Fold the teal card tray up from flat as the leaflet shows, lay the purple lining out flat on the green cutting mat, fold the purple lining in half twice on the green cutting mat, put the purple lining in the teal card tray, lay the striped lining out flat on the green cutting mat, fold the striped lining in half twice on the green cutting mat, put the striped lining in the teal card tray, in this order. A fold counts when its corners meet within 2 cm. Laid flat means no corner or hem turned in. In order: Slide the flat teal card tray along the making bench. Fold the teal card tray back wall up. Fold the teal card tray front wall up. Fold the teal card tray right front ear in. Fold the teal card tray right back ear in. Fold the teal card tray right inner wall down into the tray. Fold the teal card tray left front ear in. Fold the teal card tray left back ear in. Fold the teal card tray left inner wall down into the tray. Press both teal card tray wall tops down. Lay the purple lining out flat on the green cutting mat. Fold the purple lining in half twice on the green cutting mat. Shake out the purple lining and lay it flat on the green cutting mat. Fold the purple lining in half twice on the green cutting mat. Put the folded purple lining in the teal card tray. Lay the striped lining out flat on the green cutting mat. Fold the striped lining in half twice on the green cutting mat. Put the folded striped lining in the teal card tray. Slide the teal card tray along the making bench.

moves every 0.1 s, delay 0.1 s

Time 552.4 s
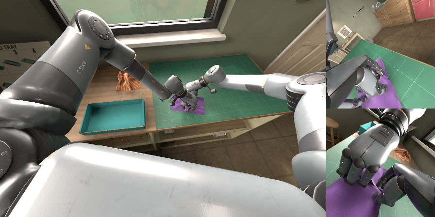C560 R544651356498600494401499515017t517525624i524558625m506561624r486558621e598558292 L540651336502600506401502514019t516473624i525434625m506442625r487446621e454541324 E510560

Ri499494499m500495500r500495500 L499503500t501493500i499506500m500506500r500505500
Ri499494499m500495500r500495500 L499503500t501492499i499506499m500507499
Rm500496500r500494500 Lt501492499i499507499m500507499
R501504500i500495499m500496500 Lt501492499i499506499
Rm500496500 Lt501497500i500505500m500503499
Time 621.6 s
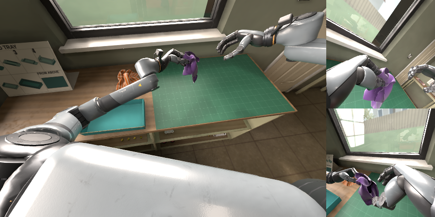C560 R570577363430570487478496598044t517516623i526577625m506577624r485577621e620525261 L529589369596527498498502400000t515459624i524446626m506454624r487452621e412596293 E510560

R506507494499502506500 L496483500502502503500
R504507494499501507500 L496483500501502502500
R502507495499501507500 L496483500501502502500
R501507496499502506500 L496482500501502502500
R501508496499502506500 L496483500501502503500
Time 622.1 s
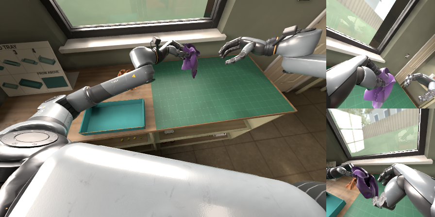C560 R572580360423562488481495598044t517516623i526577625m506577624r485577621e622528259 L527580369595532496494504400000t515459624i524446626m506454624r487452621e408588297 E510560

R500508495499502507500 L495483500501502503500
R500509495499502507500 L495482500501502502500
R500509495500502506500 L496482500501502502500
R499508495500502507500 L496483500502502503500e492475506
R499508495499502507500 L496484500502502503500
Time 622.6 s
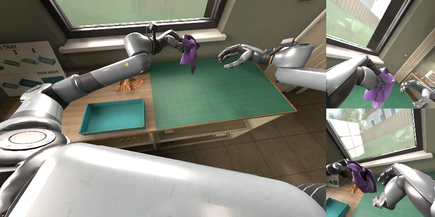C560 R571585357415551491486495599044t517516623i526577625m506577624r485577621e624533256 L525570369593536493490505401000t515459624i524446626m506454624r487452621e403574302 E510560

R500508495499502507500 L496483500501502503500
R500507495499502506500 L495483500501503502500
R500507496499502506500 L495483500501502502500
R499507496500501506500 L496484500501502502500
R499507496500501506500 L496485499501502503500
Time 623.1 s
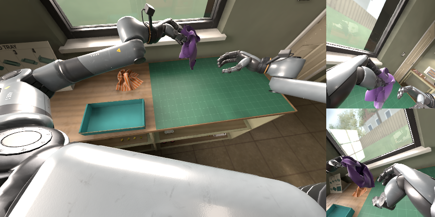C560 R571588355409540493490495599044t517516623i526577625m506577624r485577621e625537255 L522561369591541490486507401000t515458624i524446626m506454624r487452621e400562303 E510560

R500506497499501505500 L497488499
R500505497499501503500 L498491500501501501500
R499503498500501502500 L499495500
L499498500
hold
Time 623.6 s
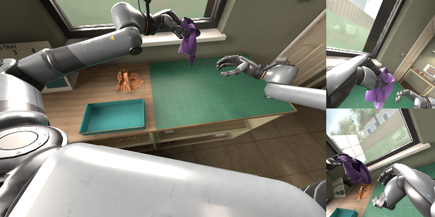C560 R571591354406534494492495600044t517516623i526577625m506577624r485577621e625539255 L521557369590543489484508402000t515458624i524446626m506454624r487452621e399558303 E510560

hold
hold
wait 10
R498500501500499500500t500499500i500501500m500501500r500502500 L500499500500501500500
R496500503499498501500t500496500i500504500m500504500r500505500 L500499499500502501500
R494501505499496502500m500504500 L500499499500504501500
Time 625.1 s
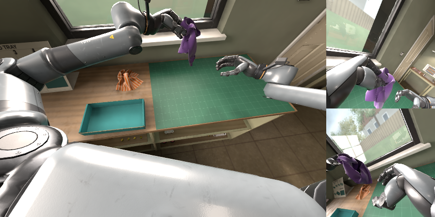C560 R570591354406533493491495599046t517515623i526578625m506578624r485578621e625539256 L521556369589544488482508402000t515458624i524446626m506454624r487452621e399556304 E510560

R492501506499495502500 L500499498500506501500
R490501508498495502500 L499498499500507501500
R488501509498494502500 L499498499500507501500e499480501
R487501509499493503500 L499498499500508501500
R488501508498494503500 L499498498501508501500
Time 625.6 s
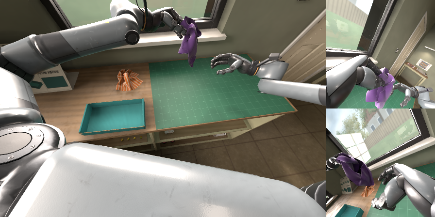C560 R565591358406530483481497598051t517513623i527581625m506581624r484581621e622541263 L521555368587545478471508404000t515458624i524446626m506454624r487452621e399549304 E510560

R488501509498494503500 L500497498501508501500
R487501509499494503500 L500498497500508501500e504501504
R487501509498494503500 L499498497500508501500
R488501509498493503500 L499498497500508501500
R487501509498493502500 L500499497500508501500
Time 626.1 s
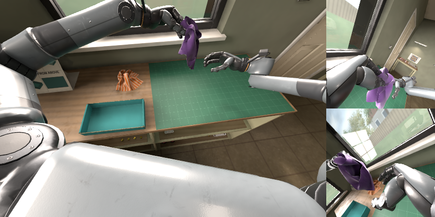C560 R559592362407523471470499595051t517513623i527581625m506581624r484581621e617545274 L520555366582546465457508410000t515458624i524446626m506454624r487452621e400549305 E510560

R487501509498494502500 L501498498501508501500
R489500508499495503500 L500498498501507501500
R491500507499495503500 L500498498500506501500
R493500505499496502500 L500499498500505500500
R495500503 L500499499500504500500
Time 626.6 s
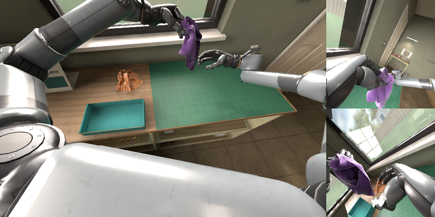C560 R553592366410518460459500591051t517513623i527581625m506581624r484581621e609550283 L520554365576548455446508416000t515458624i524446626m506454624r487452621e404553308 E510560

R497500501500499500500
hold
hold
hold
hold
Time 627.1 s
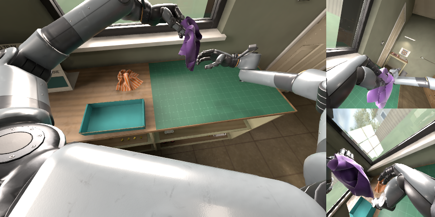C560 R552592367411518458458500591051t517513623i527581625m506581624r484581621e607551285 L520554364575548453444508418000t515458624i524446626m506454624r487452621e405554309 E510560

hold
hold
hold
hold
hold
hold
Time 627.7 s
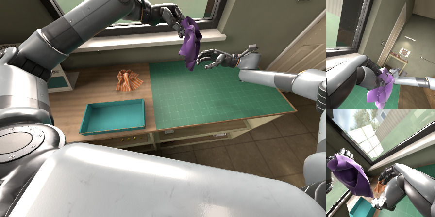C560 R552592367411518459458500591051t517513623i527581625m506581624r484581621e607551285 L520554364575548453444508418000t515458624i524446626m506454624r487452621e405554309 E510560

R500496501t500504500i500498500m500498500r500498500
R499492502t500506500i500495500m500495500r500495500
R498488502
R498486502t500500501i500499500m500500501r500495500
R497483503t500504500i500498500m500499500
R497482504t500501500m500498500
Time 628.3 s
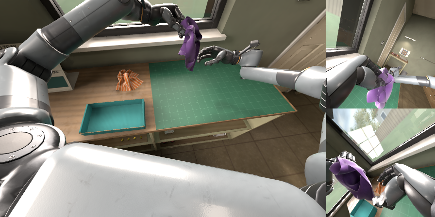C560 R551587368411518459458500591042t517518623i526577625m506577625r485576621e607549285 L520554364575548453444508418000t515458624i524446626m506454624r487452621e405554309 E510560

R496481504t500504499
R496480504t501508499i500495500m500496500e498488501 Le500499500
R494482503t500499500i500499500m500499500
R491485501
R488489498i500502500m500501500
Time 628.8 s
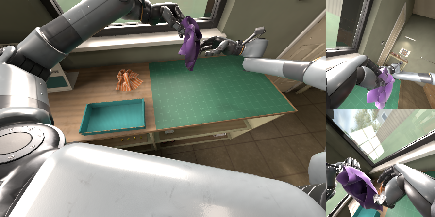C560 R549577370411518458458500591033t517523623i526573625m506574625r485575621e607543285 L520554364575548453444508418000t515458624i524446626m506454624r487452621e405553309 E510560

R487492496
R487496495
R487499495
R488501495
R491501496
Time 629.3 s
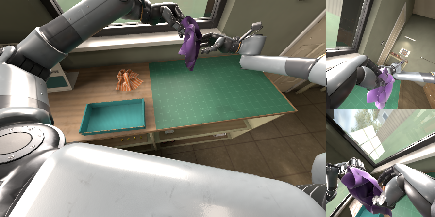C560 R542573368411518459458500591039t517519623i526575625m506574625r485575621e608540284 L520554364575548453444508418000t515458624i524446626m506454624r487452621e405553309 E510560

R496500497
hold
R500500500
hold
hold
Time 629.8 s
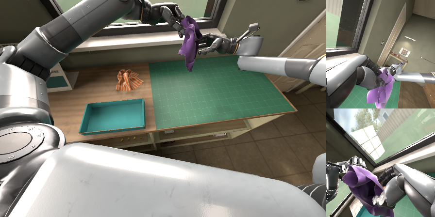C560 R540574367411518459458500591039t517519623i526575625m506574625r485575621e608540283 L520554364575548453444508418000t515458624i524446626m506454624r487452621e405553309 E510560

hold
hold
hold
R498500500t500505500i500495500m500495500r500496500
R495501500
R494501500t500505500m500495500r500496500
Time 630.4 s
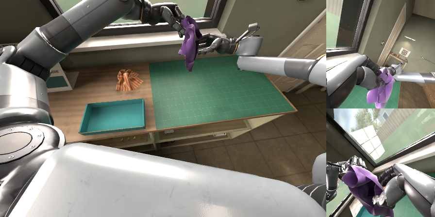C560 R539574367411518459458500591035t517521623i526572625m506572625r485573621e608540283 L520554364575548454444508418000t515458624i524446626m506454624r487452621e405553309 E510560

R494501500t500504500i500495500m500495500r500496500
R496500500t500503500m500495500r500496500
Rt500503500i500495500m500495500r500496500
Rt500504500i500495500m500495500r500496500
Ri500495500m500495500r500496500
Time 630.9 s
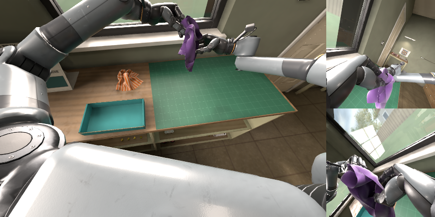C560 R537574367411518459458500591021t517527623i525565625m506564625r486566621e608540284 L520554364575548454444508418000t515458624i524446626m506454624r487452621e405553309 E510560

Rt500504500i500495500m500495500r500496500
Rt500504500i500495500m500494500r500496500
Rt500504500i500495500m500494500r500496500
Rt500504500i500495500m500494500r500496500
Rt500504500i500495500m500494500r500496500
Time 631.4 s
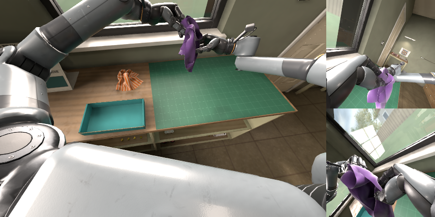C560 R537574367411518459458500591008t517532623i524558625m506556625r486561621e608540284 L520554364575548453444508418000t515458624i524446626m506454624r487452621e405553309 E510560

Rt500504500i499495500m500494500r500496500
Rt500504500i499494500m500494500r500496500
Rt500505500i499494499r500495500
Rt500505500i500494499r500495500
Rt500506500m500498499r500495500
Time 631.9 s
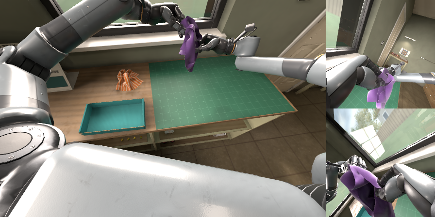C560 R537574367411518459458500591000t517536624i524551625m506549626r487554621e608540284 L520554364575548453444508418000t515458624i524446626m506454624r487452621e405553309 E510560

Rt500504499i500498499r500495500
Rt500508498i500496499m500497498r500496500
Rt501513496i499494498m500496498r500497500
Rt501515495i499493497m500495497
hold
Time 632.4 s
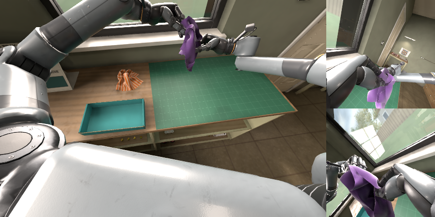C560 R537574367411518459458500591000t517537624i524550625m506549626r487548621e608540284 L520554364575548453444508418000t515458624i524446626m506454624r487452621e405553309 E510560

hold
hold
hold
Rt502514495i499491497
Rt502517494i499490496m500493497
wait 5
Lt503487495i499510496m500500499r500497501
Lt502503499i500496500m500490501r499489501
Lt501520500i502483499m500478501r498478501
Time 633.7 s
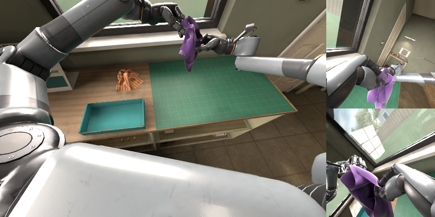C560 R537574367411518459458500591000t516538624i524549625m506549626r487548621e608540284 L520554364575548453444508418000t515458624i524445626m506452624r487451621e405553309 E510560

Lt501526500i502479499m500473501r498476500
Lt500525500m500482500r499484500
Lt500513499i501489499m500487499r499491499
Lt500505500r499494499
Lm500496500
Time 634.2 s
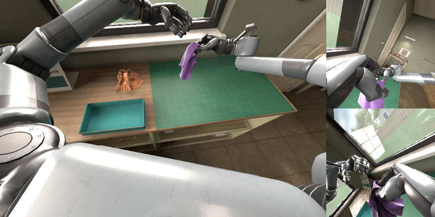C560 R537574367411518459458500591000t516538624i524549625m506549626r487548621e608540284 L520554364575548453444508418046t516485623i526422625m506423624r485424621e405553309 E510560

hold
hold
hold
hold
hold
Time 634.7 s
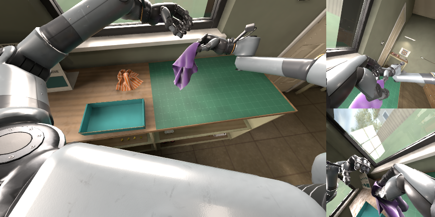C560 R537574367411518459458500591000t516538624i524549625m506549626r487548621e608540284 L520554364575548453444508418047t516485624i526421625m506421625r485422621e405553309 E510560

hold
L499499501
L496496502
L493494504
L491494505
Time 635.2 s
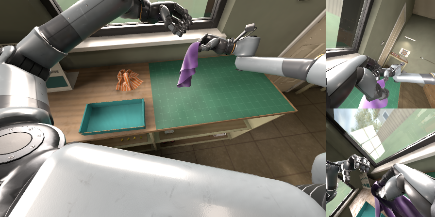C560 R537574367411518459458500591000t516538624i524549625m506549626r487548621e608540284 L519553365575548453444508418047t516485624i526421625m506422625r485422621e405553309 E510560

L490495505
L490496504
L489498503500499500500
L487501503499498499500
L486504501498497499500
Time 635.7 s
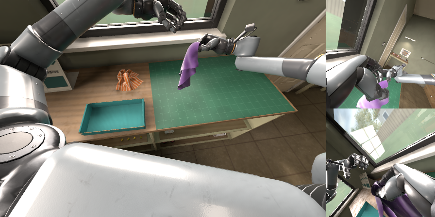C560 R537574367411518459458500591000t516538624i524549625m506549626r487548621e608540284 L514551368575547454445508417047t516485624i526421625m506422625r485422621e403553308 E510560

L485507500498496499500
R500499499 L485508499498497499500e488499489
R501497498501501499500 L485510500498497499500
R502494498501502499500 L486510499498497499500
R503492497501503498500 L487511499498497499500
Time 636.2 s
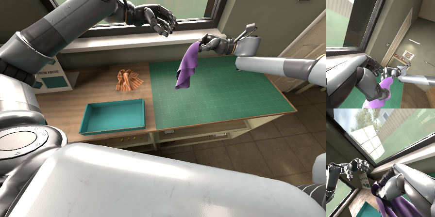C560 R537573367410519460459500591000t516538624i524549625m506549626r487548621e609539282 L505556368579544458451506413047t516485624i526421625m506422625r485422621e396554301 E510560

R503490496502504497500 L487512499498496498500
R503488495502505497500 L488512498497496497500
R504487495502505497500 L488513498497496497500
R504487495502505497500 L490514498497496497500
R504488495502505497500 L491514498497495497500
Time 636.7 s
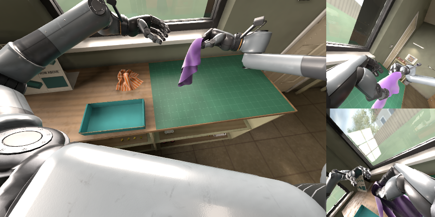C560 R539567365408525469467498595000t516538624i524549625m506549626r487548621e614534276 L499563367584538462458503409047t516485624i526421625m506422625r485422621e391556295 E510560

R504488495503505497500 L492514499497495497500
R504488494503504497500 L492514498497495497500
R503487494502504497500 L492514498497495497500
R503487495502505497500 L493513498497496497500
R503489496502504498500 L494511499497496497500
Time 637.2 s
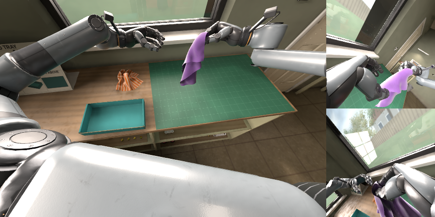C560 R541561362408532478476496597000t516538624i524549625m506549626r487548621e618529268 L495570367590531468467500406047t516485624i526421625m506422625r485422621e387557289 E510560

R502492497501503498500 L495510499498497497500e496500494
R502494498501502498500 L495509499499498498500
R501496498 L496506499499499499500
R501498499500501500500
L500501500
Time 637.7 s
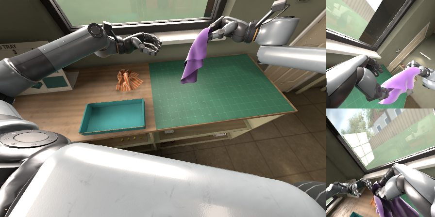C560 R542558361408534482479495598000t516538624i524549625m506549626r487548621e619527265 L492573366592527471470499405047t516485624i526421625m506422625r485422621e386558287 E510560

R500500500
hold
hold
hold
hold
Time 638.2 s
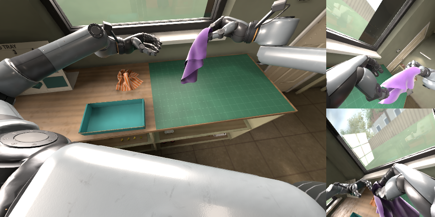C560 R542558361408534483480495598000t516538624i524549625m506549626r487548621e619527264 L492574366592527471470499405047t516485624i526421625m506422625r485422621e386558287 E510560

hold
hold
hold
hold
hold
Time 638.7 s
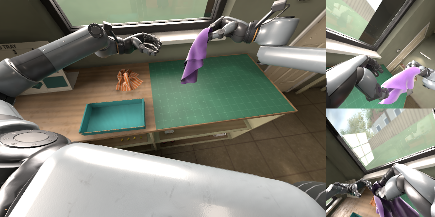C560 R542558361408534482480495598000t516538624i524549625m506549626r487548621e619527264 L492574366592527471470499405047t516485624i526421625m506422625r485422621e386558287 E510560

hold
hold
hold
hold
hold
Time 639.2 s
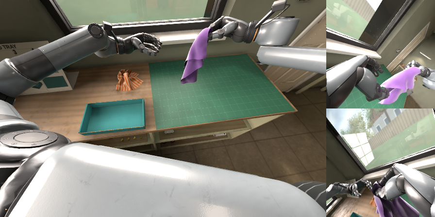C560 R542558361408534482480495598000t516538624i524549625m506549626r487548621e619527264 L492574366592527471470499405047t516485624i526421625m506422625r485422621e386558287 E510560

hold
R500499500 L501502499500499500500t500497500i500501500m500502500r500501500
R500498500 L502505498500498499500m500501500r500503500
R500497500 L503507498500498499500t501492499i500503500m500502500
R500496501 L504509498500498498500t500499500i500501500m500501500
R500495501e498494501 L506512498500497498500t500495499i500503500m500502500
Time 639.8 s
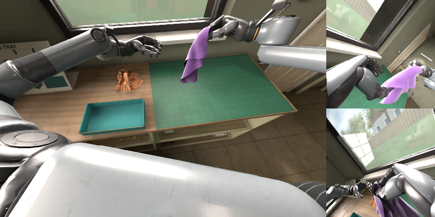C560 R542557361408534482480495598000t516538624i524549625m506549626r487548621e619527264 L494576366593526473472499404041t517480623i526423625m506423625r485424621e386558287 E510560

R500495501 L507514497500496498500t500502500
R500494501 L506514497499496498500t500497500
R500494501 L506514497499496498500t500502500
R500494501 L507513497500497498500
R501494501 L506514497500497498500
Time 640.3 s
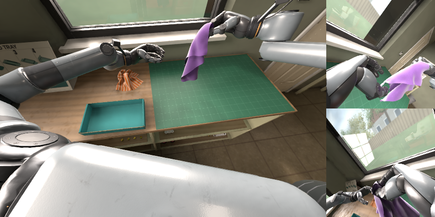C560 R542554362408534482480495598000t516538624i524549625m506549626r487548621e618525265 L498584364595522480479500402039t517480623i526425625m506425624r485424621e386562287 E510560

R501494501 L506514497499496498500
R500494501 L506514496499496498500
R500494501 L506513496500496498500
R500494501 L506514497500496498500
R500495501 L506514497500496498500
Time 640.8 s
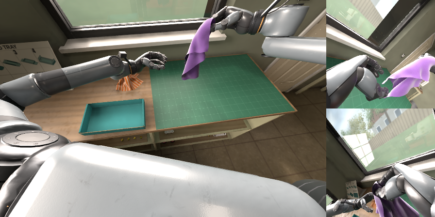C560 R542551363408534483480495598000t516538624i524549625m506549626r487548621e618524265 L501592363597518486486500401039t517481623i526425625m506425624r485424621e387564287 E510560

R500495501 L506514497500497498500
R501494500 L506513497499497497500
R501494500 L506514497499496497500
R500494501 L506514497500496498500
R500495501 L506513497500496498500
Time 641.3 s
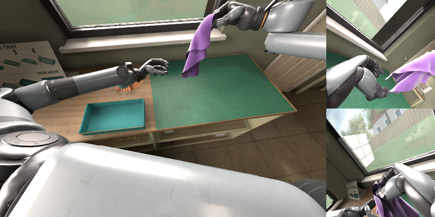C560 R542548363408534483480495598000t516538624i524549625m506549626r487548621e617523265 L504598362599513492492499400039t517481623i526425625m506425624r485424621e389568288 E510560

R500495501 L506512497499497498500
R501495501 L505511497499497499500
R500496500 L503508498500498499500
R500498500 L503505498500499499500
L501503499
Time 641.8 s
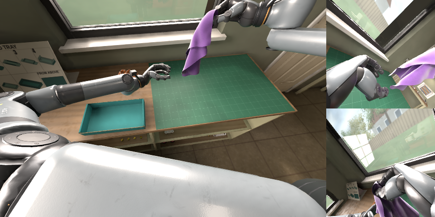C560 R542546364408534483480495598000t516538624i524549625m506549626r487548621e617522265 L507604360599510497497499400039t517481623i526425625m506425624r485424621e391573288 E510560

hold
hold
hold
L501500502500500499500t500496500i500505500m500505500r500505500
L503500503
L505501505500500498500m500505500
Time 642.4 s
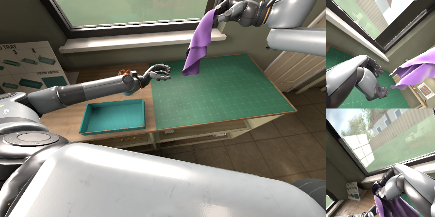C560 R542546364408534482480495598000t516538624i524549625m506549626r487548621e617522265 L507604361599510497497499400038t517480623i526426625m506426625r485425621e391574288 E510560

R500499500 L506501507500499497500i500501500m500501500r500502500
L508502509500499496500t501494499i500503499m500501499
L509501510500500496500t500501500i500501500m500501500
L509502510500500496500t500497500i500503500m500502500
L508502510500500496500t500501501i500499501m500500501
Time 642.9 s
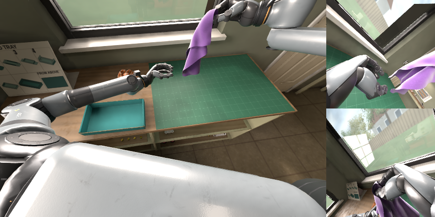C560 R542546364408534482480495598000t516538624i524549625m506549626r487548621e617522265 L511605365600503497497499400028t517475623i525432624m506431624r485430621e397585288 E510560

L509501510500500496500
L509501510500500496500m500499500
L509501510500499496500t500501500i500499500
L508502510500499496500
L509502511500500496500
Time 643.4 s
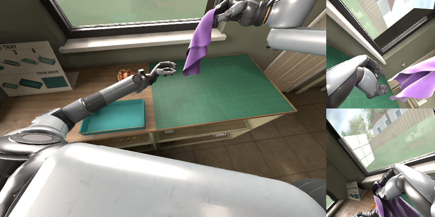C560 R542546364408534483480495598000t516538624i524549625m506549626r487548621e617522265 L516605370600497497497499400029t517476624i526431625m506430625r485430621e405596286 E510560

L509503511499500496500
L508502509500499496500
L506501508500499496500
L505501506
L503501504500500499500
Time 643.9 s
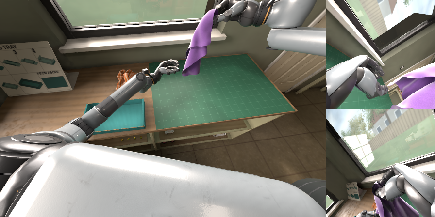C560 R542546364408534483480495598000t516538624i524549625m506549626r487548621e617522265 L520606376599489498498499400030t517476624i526430625m506430624r485430621e418608282 E510560

L501500502500500499500
L500500500
hold
hold
L503499500t500502500i500497500m500497500r500498500
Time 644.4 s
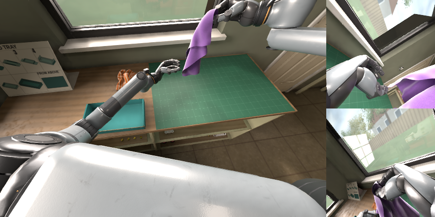C560 R542546364408534482480495598000t516538624i524549625m506549626r487548621e617522265 L521606377599488498498499400030t517476624i526430625m506430624r485430621e420609282 E510560

L506498500t500503500m500496500r500497500
L508498500t500503500i500497500m500497500
L510497499r500498500
L511496499
L512497499
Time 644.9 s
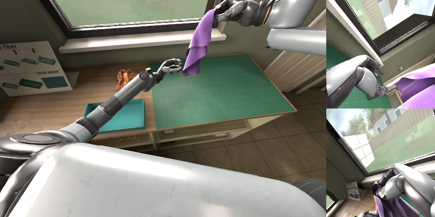C560 R542546364408534482480495598000t516538624i524549625m506549626r487548621e617522265 L525605377599488498498499400036t517479624i526427625m506427625r485427621e421607286 E510560

L512497500
L513497500
L513496499
L512497499499501501500
L511497500
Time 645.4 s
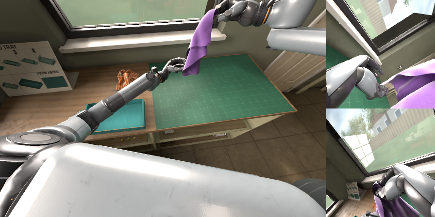C560 R542546364408534482480495598000t516538624i524549625m506549626r487548621e617522265 L531604377599487498498499400036t517479624i526427625m506427625r485426621e421604291 E510560

L510497500
L509498500
L507498500
hold
hold
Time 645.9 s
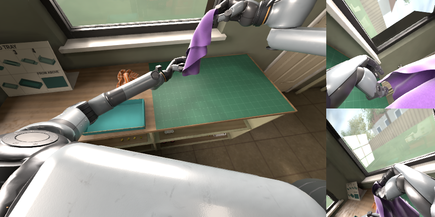C560 R542546364408534483480495598000t516538624i524549625m506549626r487548621e617522265 L537602376599488497497498400036t517479624i526427625m506427625r485426621e421598297 E510560

hold
hold
L500497500t500497500i500504500m500503500r500502500
L499494500t500495500i499506500m500505500r500505500
Lt500495500m500505500
